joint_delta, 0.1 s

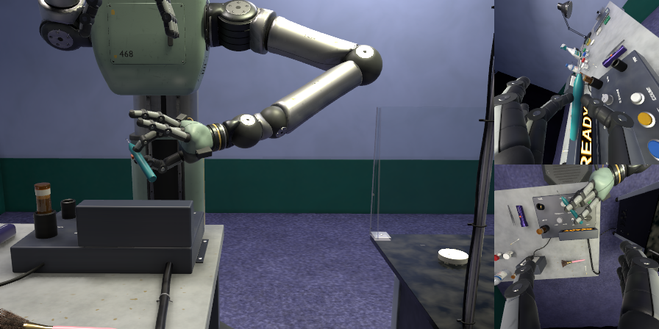R joints 133 -14 -121 56 -84 57 60, 557 64 426, 0 0 -100, 0 100 0, 126, tips 0 -75 145, 23 74 147, 0 74 147, -23 74 147. L joints 50 68 -96 126 15 6 76, 454 53 192, 45 -88 -13, -42 -8 -90, 9, tips 0 15 144, 23 -78 145, 0 -11 146, -23 -85 142. Torso joints 740. Camera 1367 273 352, -98 -1 -20, -1 100 0

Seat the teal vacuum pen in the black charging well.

L457461505512558453542491t500487494i500500500m500521490r500500500
